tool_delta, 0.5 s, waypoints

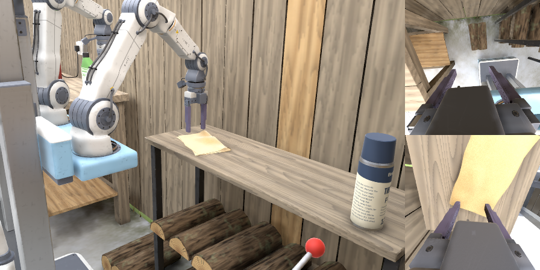R -21 383 1298, -1 100 -1, -77 -1 -64, 60. L -409 237 1560, 0 100 0, 64 0 -77, 80. Camera 421, 0 30 95, 100 -1 0

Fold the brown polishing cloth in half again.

R513503481500500451497 L500500500
